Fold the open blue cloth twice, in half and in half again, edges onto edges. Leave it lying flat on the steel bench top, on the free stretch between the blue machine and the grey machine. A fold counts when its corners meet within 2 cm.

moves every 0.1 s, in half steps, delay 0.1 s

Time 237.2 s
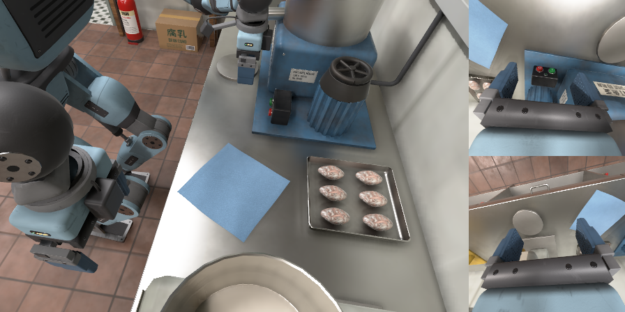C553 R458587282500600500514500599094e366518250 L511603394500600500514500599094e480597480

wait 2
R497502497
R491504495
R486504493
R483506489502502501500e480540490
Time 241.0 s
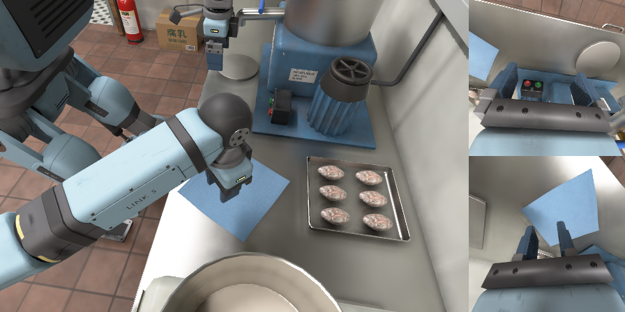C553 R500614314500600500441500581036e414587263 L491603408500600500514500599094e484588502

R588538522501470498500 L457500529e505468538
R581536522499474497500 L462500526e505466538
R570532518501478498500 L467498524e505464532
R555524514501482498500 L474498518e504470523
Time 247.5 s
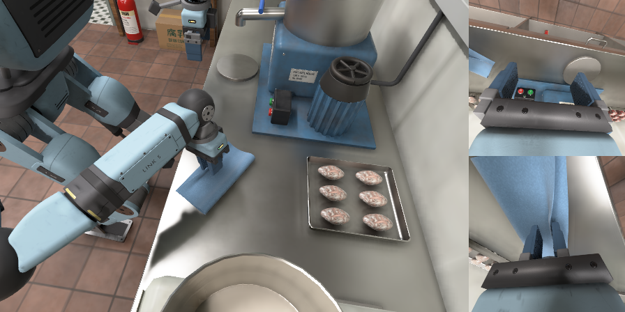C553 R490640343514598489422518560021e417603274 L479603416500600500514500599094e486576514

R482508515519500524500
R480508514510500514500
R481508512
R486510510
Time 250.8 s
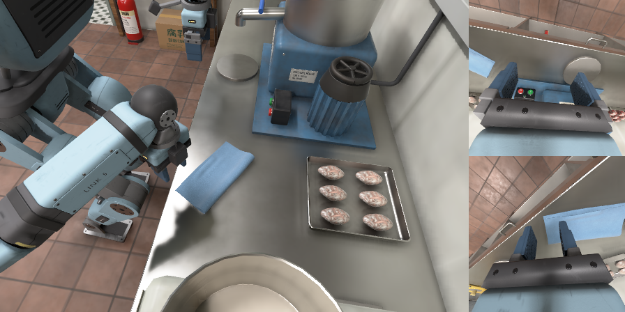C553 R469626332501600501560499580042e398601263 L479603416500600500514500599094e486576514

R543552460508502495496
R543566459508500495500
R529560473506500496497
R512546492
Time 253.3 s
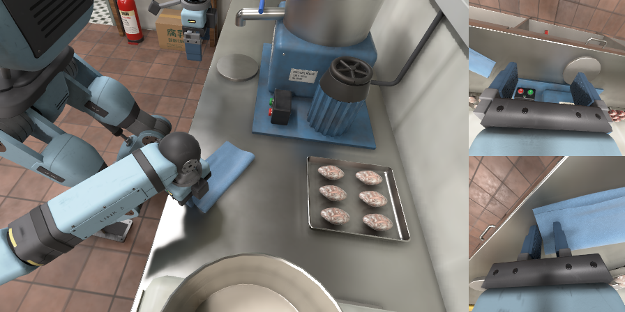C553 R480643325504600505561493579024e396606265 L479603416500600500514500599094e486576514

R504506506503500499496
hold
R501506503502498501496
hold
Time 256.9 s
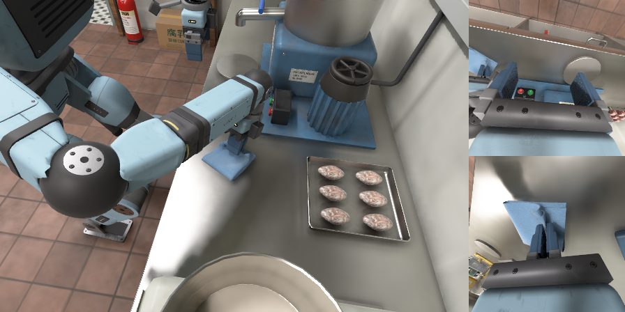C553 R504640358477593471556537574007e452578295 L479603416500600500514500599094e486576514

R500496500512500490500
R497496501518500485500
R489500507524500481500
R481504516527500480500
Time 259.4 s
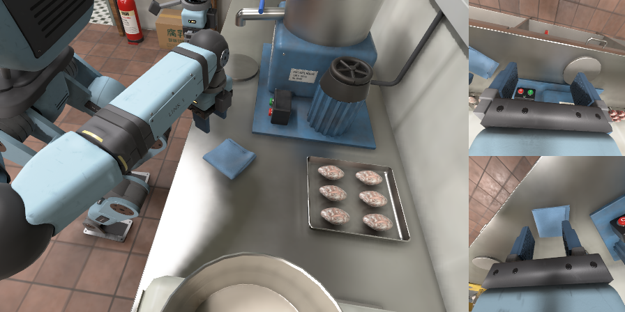C553 R488615360500600501561499579050e437572274 L479603416500600500514500599094e486576514

R486484493
hold
hold
R516512491
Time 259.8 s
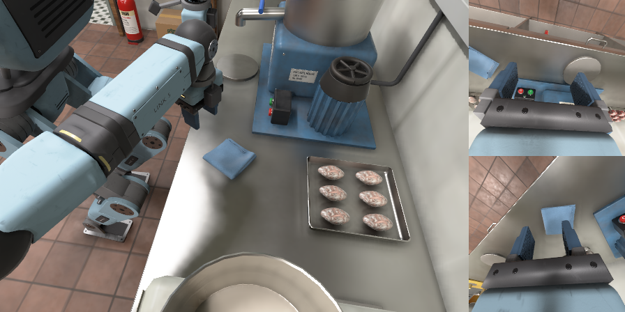C553 R484611358500600500561500579050e434570271 L479603416500600500514500599094e486576514

R532526482
R550538474
R563546468
R566552465
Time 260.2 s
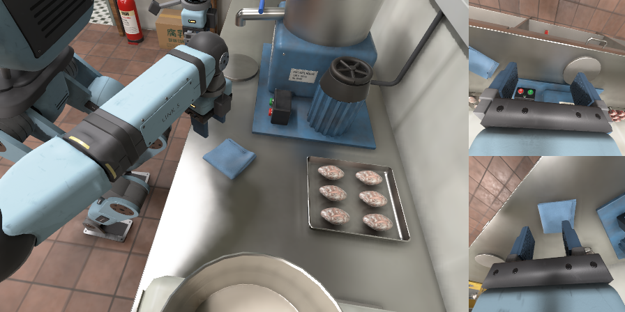C553 R491616355500600500561500579050e434571272 L479603416500600500514500599094e486576514

R564556466
R558556470e511514515
R549556478e511514515
R530556488e508518514
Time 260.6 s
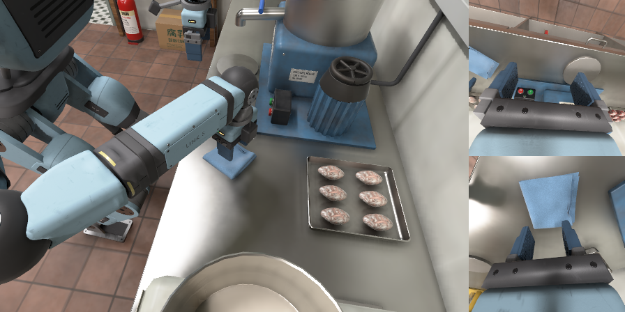C553 R505628348499600501561500579050e436575275 L479603416500600500514500599094e486576514

R515552495
R508540501
R504530506
R504522506
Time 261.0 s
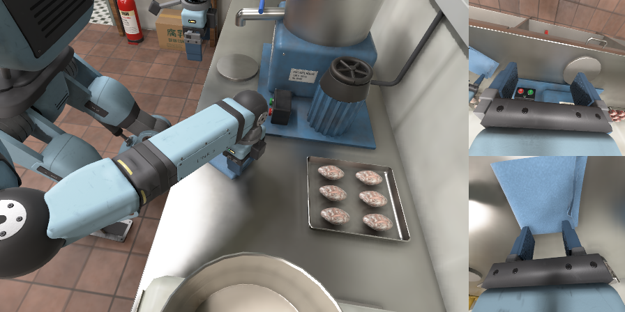C553 R509639346499600500561500579050e438579278 L479603416500600500514500599094e486576514

R503518503
R501514503
R499510502
R500510500
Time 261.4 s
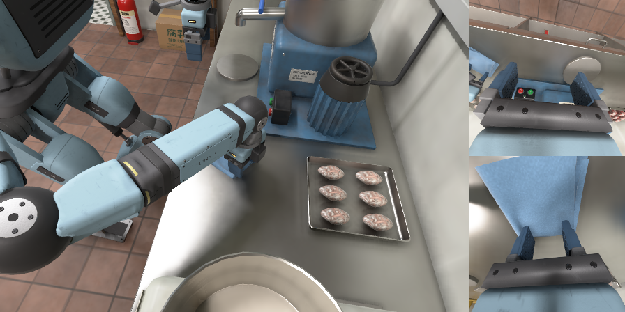C553 R510643347500600500561500579050e438581279 L479603416500600500514500599094e486576514

hold
hold
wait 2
R498480499
R492448504
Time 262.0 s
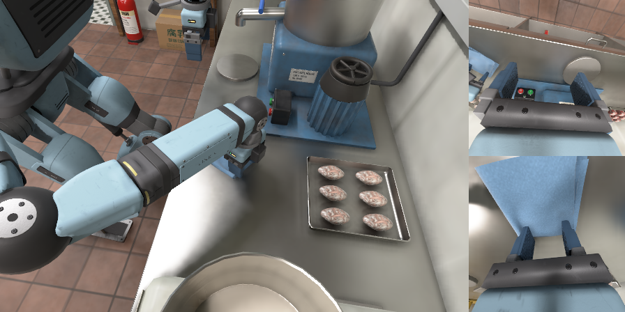C553 R510642347500600501561499579050e438581279 L479603416500600500514500599094e486576514

R477424515
R456416526e497464484
R440420535e496464483
R433430541
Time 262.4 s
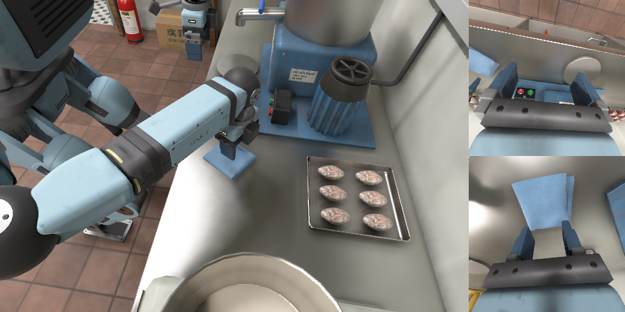C553 R503626351500600500561500579050e438576276 L479603416500600500514500599094e486576514

R437442538
R441452533
R453462527
R467472520
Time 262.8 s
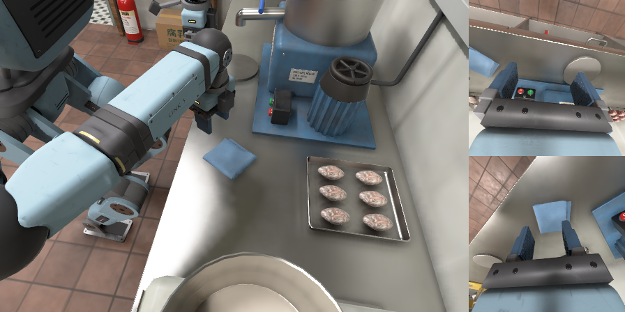C553 R490614359500600500561500579050e437571274 L479603416500600500514500599094e486576514

R482486513
hold
hold
hold
R512520502500500500496
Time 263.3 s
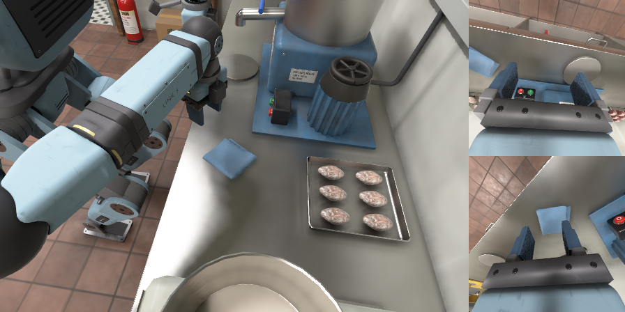C553 R486611361500600500561500579050e437570274 L479603416500600500514500599094e486576514

R526542505501500498500
R537562510503500499500
R545574511503500497496e513528522
R543574512503500497500e513526522
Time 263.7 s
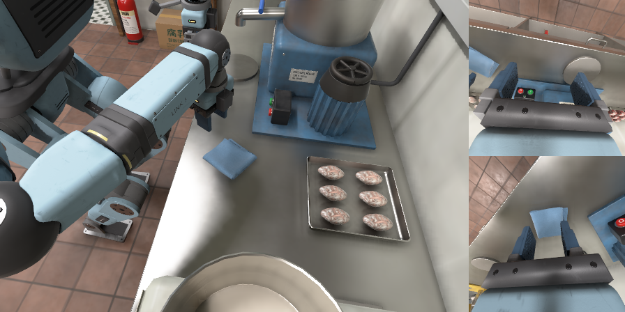C553 R491619363500600501561499579046e439574277 L479603416500600500514500599094e486576514

R537564510503500497496
R529550507503500497500
R522536504501500496496
R512518502501500498500
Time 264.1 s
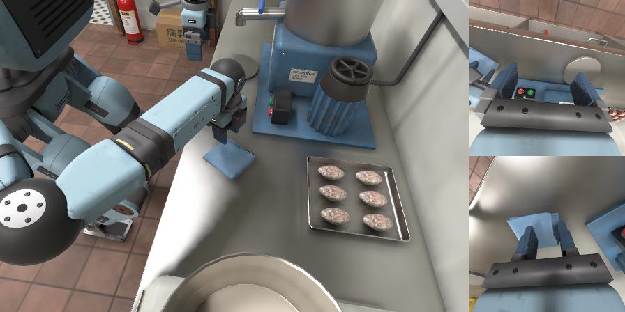C553 R500633365502600504561496579038e441580281 L479603416500600500514500599094e486576514

R504504501500500500496
hold
R500500500501500498496
hold
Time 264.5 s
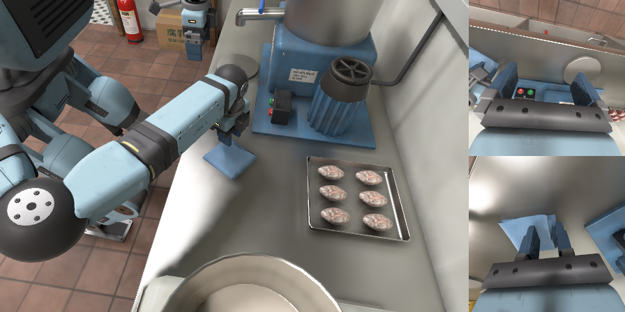C553 R501636365503600504561496579030e442581282 L479603416500600500514500599094e486576514

R500500500500500500496
R500502500
R502514501
R502528501
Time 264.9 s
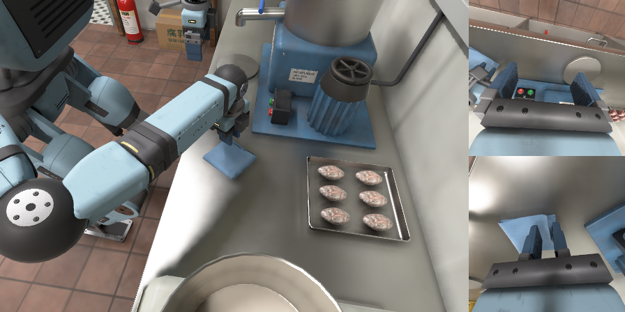C553 R501636365503600504561495579022e441581282 L479603416500600500514500599094e486576514

R502530501
R501522498
R501510498
hold
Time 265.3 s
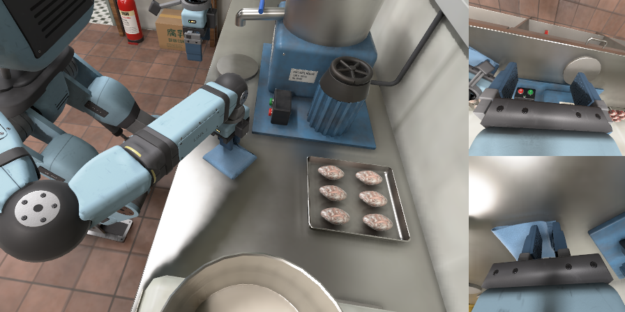C553 R502642365503600504561495579022e441584283 L479603416500600500514500599094e486576514

hold
R500502500
R500504500
R500504500
R500504500
